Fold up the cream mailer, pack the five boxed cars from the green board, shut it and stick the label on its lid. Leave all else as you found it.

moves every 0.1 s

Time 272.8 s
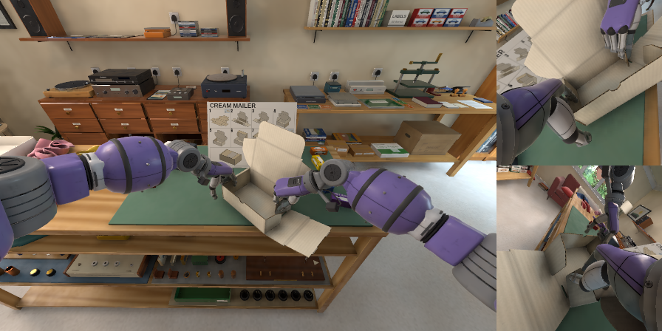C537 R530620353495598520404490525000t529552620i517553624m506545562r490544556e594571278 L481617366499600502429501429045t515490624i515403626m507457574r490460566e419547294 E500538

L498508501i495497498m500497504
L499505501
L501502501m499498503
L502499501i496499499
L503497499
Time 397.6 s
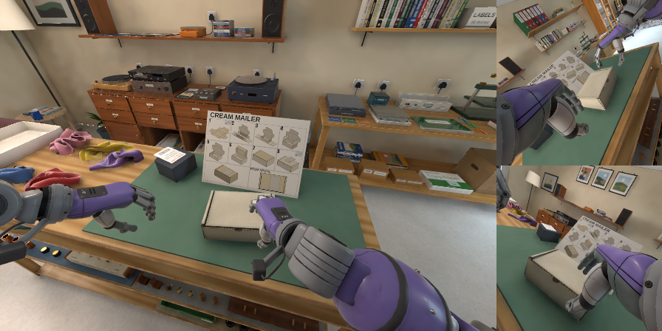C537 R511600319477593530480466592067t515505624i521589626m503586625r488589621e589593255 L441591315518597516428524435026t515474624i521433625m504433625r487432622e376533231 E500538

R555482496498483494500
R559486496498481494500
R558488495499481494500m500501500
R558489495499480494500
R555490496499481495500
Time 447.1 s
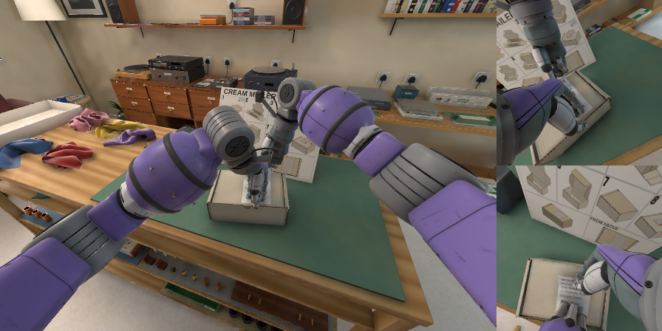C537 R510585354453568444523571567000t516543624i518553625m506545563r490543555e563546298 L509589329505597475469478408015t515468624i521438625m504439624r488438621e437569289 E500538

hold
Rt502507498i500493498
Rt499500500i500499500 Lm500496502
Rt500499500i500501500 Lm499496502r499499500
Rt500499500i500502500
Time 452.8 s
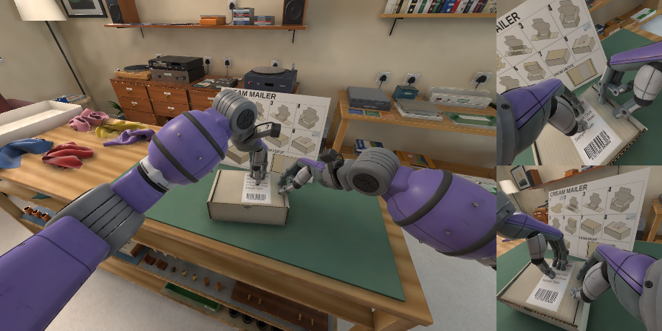C537 R525589343432574501507506600010t515529624i515564626m507544574r490540566e608566264 L510588350505596474469477408015t515468624i521438625m504438626r487437622e445562294 E500538

L495494502m500490503
L489488481
L487490462m500498500e473509492
Ri498505501 L489497452m500507498
Ri498505501 L493506458m500508497
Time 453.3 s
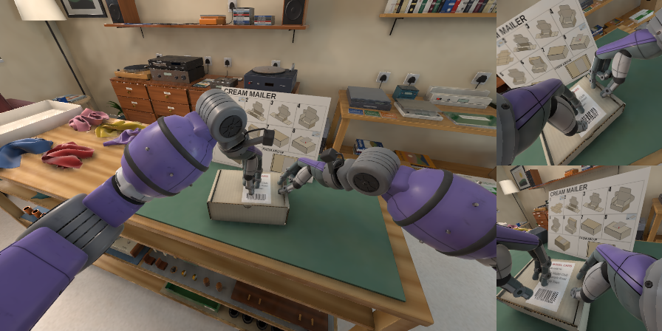C537 R525589343432574501507506600010t515529624i515564625m507544574r490540566e608566264 L505584334506597475469478408018t515468624i521438625m504433627r487437622e436565291 E500538

L496511473m500506498
Ri498505501 L498513485
L499510497
L501505507
L501503513
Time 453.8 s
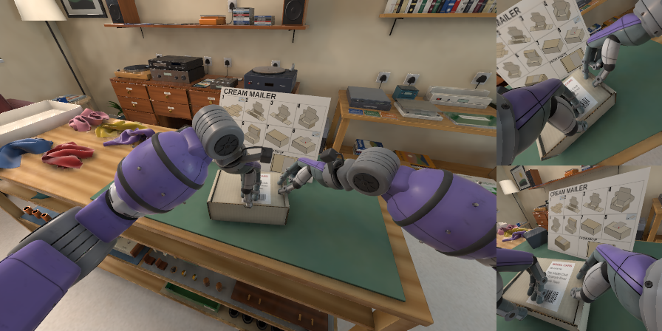C537 R525589343432574501507506600010t515529624i515564625m507544574r490540566e608566264 L504589331505597475469477408015t515468624i521438625m504440624r487438621e433569288 E500538

L502501519m500498501
L502501523
L502501526m500497501
L502500527
L502500526m500496502r500498501
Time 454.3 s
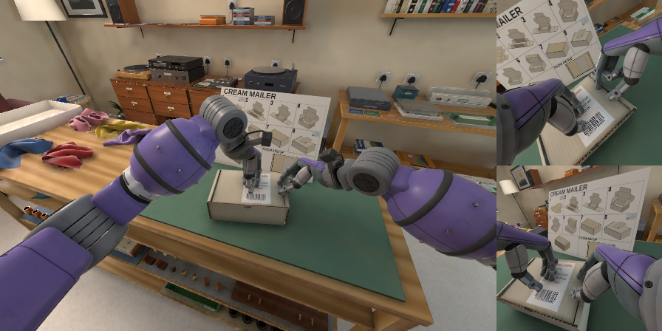C537 R525589343432574501507506600010t515529624i515564625m507544574r490540566e608566264 L505588343505596474469477408014t515468624i521439625m504440624r487438621e438565292 E500538

Ri498506501 L502501526i500498500m500495502
L502501525i500499500
L504500521
L511495510m500495502
L519489498
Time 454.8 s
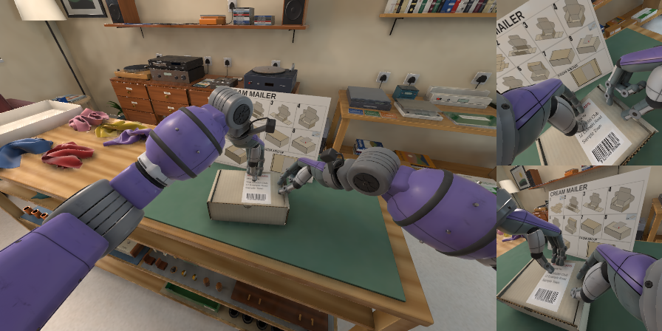C537 R525589342432574501507506600010t515529624i515564625m507544574r490540566e608566264 L509586352505596474469477408017t515468624i521437625m504435626r487437622e445560295 E500538

Ri498506502 L517489480m500499500
L510493464501500500500m500502499r500501500e487503497
L503498456m500503499e478503496
Ri498507501 L501501457e482506494
L500508467
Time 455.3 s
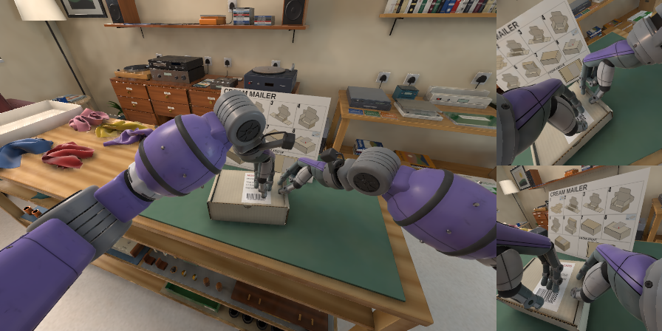C537 R525589343432574501507506600010t515529624i515564626m507544574r490540566e608566264 L513584332506597476469479407016t515468624i521437625m504437625r487438622e440562293 E500538

L500512480
L500514490
Ri498508500 L500510499
L501505507
L501502513
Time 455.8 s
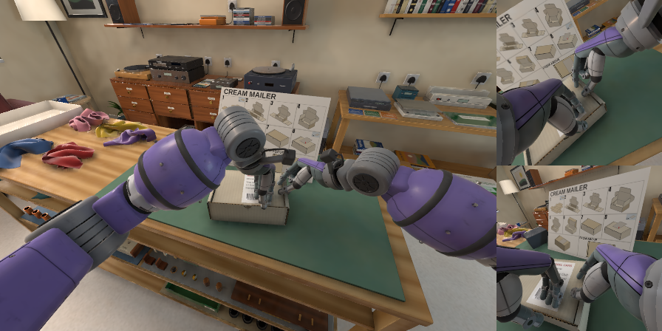C537 R525589343432574501507506600010t515529624i515565625m507544574r490540566e608566264 L513589330505597475469478408015t515468624i521438625m504440624r488439622e438566291 E500538

L501501519r500498500
L502501524
L502501526m500497501
L502500526r500498500
Ri498507502 L502500527m500496502
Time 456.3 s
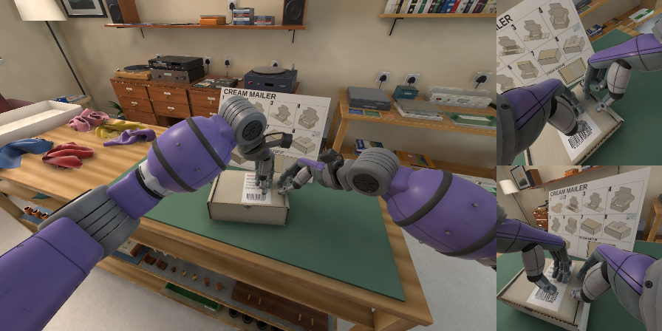C537 R525589343432574501507506600010t515529624i515565625m507544574r490540566e608566264 L514589343505597474469477408015t515468624i521438625m504440624r488438621e443562294 E500538

L502501526r500498501
L502501523m500496502
L502500521m499495502
L501497513
L501494506
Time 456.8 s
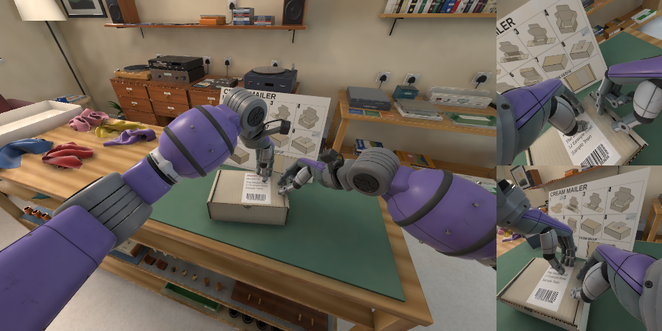C537 R525589342432574501507506600010t515529624i515564626m507544574r490540566e608566264 L515587352505597474469477408017t515468624i521438625m503436626r488436622e449558296 E500538

L500495502m500497501r500501500
Lm501502499
hold
Lm500503499
hold
hold
hold
Ri498508501 L500501501
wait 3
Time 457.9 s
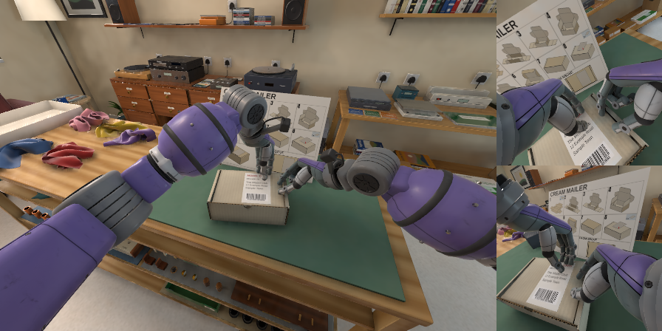C537 R525589343432574501507506600010t515529624i515564626m507544574r490540566e608566264 L515586352505597475469478408016t515468624i521438625m504438625r488437622e449557296 E500538

R504497500t500495500i498514500 L495486495t500506500i500494500m500494500r500494500
R508487498t500489500i498521499 L487472488t500512500i500489500m500488500r500489500
R517473493t500485500i499523498 L473469481t500516500i500484500m500484500r500489500e471491499
R526466486501499499500t500483500i501512499 L461473475t500518500i500483500m500483500r500487500
R532468478505493494500t500482500i502508500 L452475471500501500500t500518500i500483500m500483500r500485500
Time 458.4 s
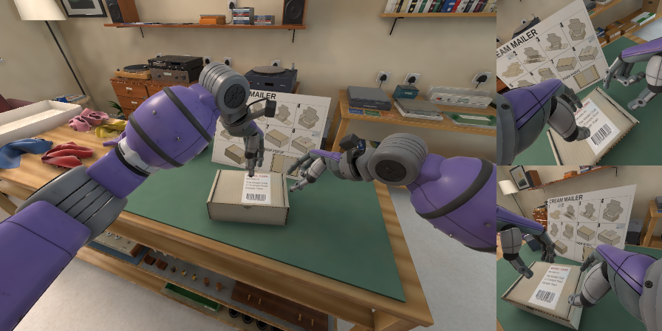C537 R532579339433574500507506600038t515514624i514589624m506544574r490540566e613559260 L504574344506597476469478407049t515485624i521421625m504421625r488424622e437554295 E500538

R533476472509486490500t500482500i501509501 L449481470502503499500t500518500i500483500m500483500r500482500
R530485472513481487500t501482499i501511500 L446489468506507498500t500518500i500483500m500483500r500481499
R525493473514478485500t500486498i500512498 L444496467510512497500t500516499i500485499m500484500r500484499
R522497473515477484500 L443501467512515496500r500490500
R523498473515477484500i500504499 L441504466513516496500i500496499r500493500
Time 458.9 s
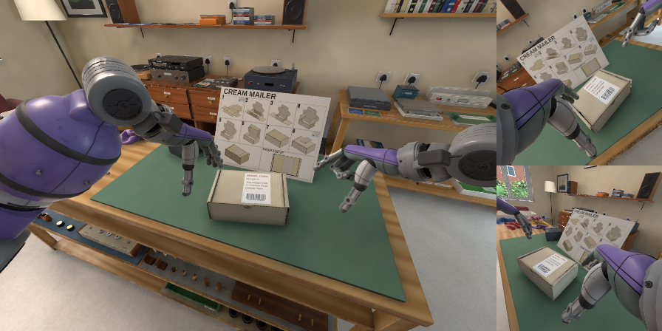C537 R549572324454589501472484595070t515489623i515605624m506544574r490540566e625545243 L474569328508599490454495412096t515511623i521395625m504395626r488398622e406560277 E500538

R522498474514479484500 L443505466514516496500r500496500
R521498475514480485500 L447505468513516496500
R516499481510484489500 L459503476510512497500r500499500
R511499488506489493500 L472502484507508498500e473468448
R508500492505492495500 L480503489504506498500e481462460
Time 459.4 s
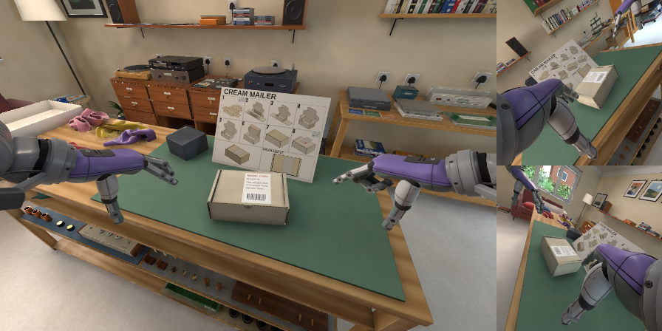C537 R559571313474596510439476576072t515488623i515606623m506544574r490540566e629532229 L450571314514599510434516427096t515512623i521394624m504394626r487393622e380550240 E500538

R507501493504494495500 L483502490503505498500e486446466
R507500492504494495500 L485501489504506498500e492420468
R507499491504493495500 L484501490505505499500e501421474
R507500492504494496500 L483501493504503499500e504453480
R504500496502497498500 L489500497502501499500
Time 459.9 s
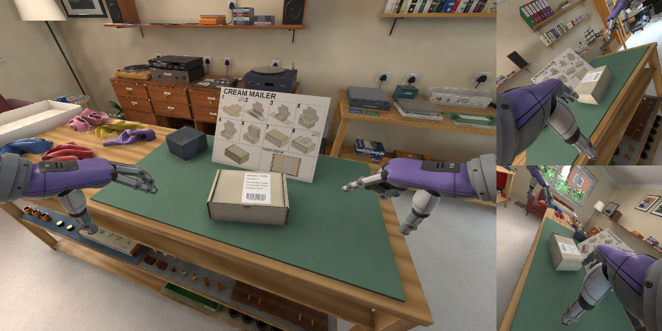C537 R563571309481597516428475565072t515488623i515606623m506544574r490540566e628526224 L441571309518597516428524435096t515512623i521394624m504394626r487393622e377517224 E500538

hold
R499500501
hold
hold
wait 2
L500500499
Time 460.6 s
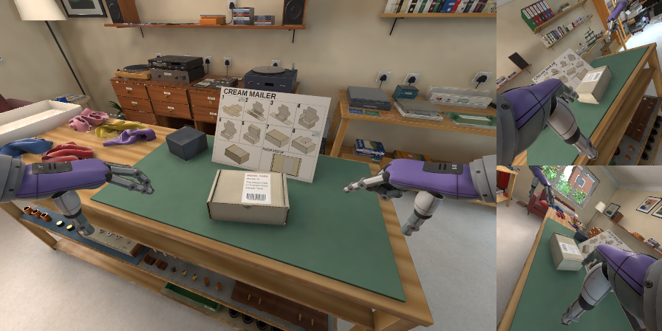C537 R563571309482597516428476565072t515488623i515606623m506544574r490540566e628525223 L440571308518597516428524435096t515512623i521394624m504394626r487393622e377517223 E500538

hold
hold
hold
hold
hold
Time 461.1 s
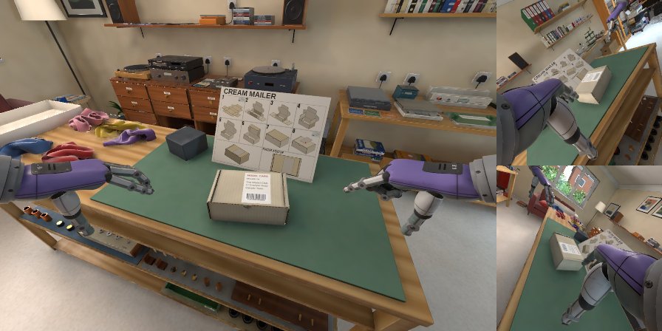C537 R563571309482597516428476565072t515488623i515606623m506544574r490540566e628525223 L440571308518597516428524435096t515512623i521394624m504394626r487393622e377516223 E500538

hold
hold
hold
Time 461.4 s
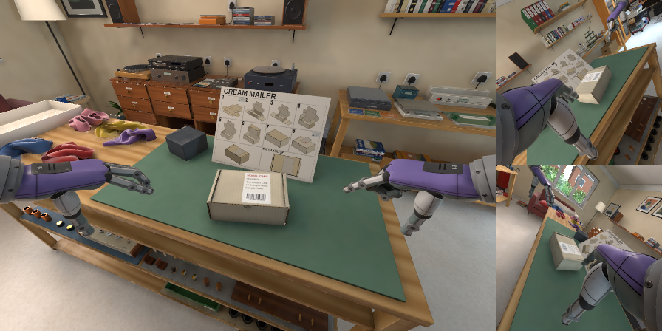C537 R563571309482597516428476565072t515488623i515606623m506544574r490540566e628525223 L440571308518597516428524435096t515512623i521394624m504394626r487393622e377516223 E500538

hold
hold
hold
hold
hold
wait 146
done
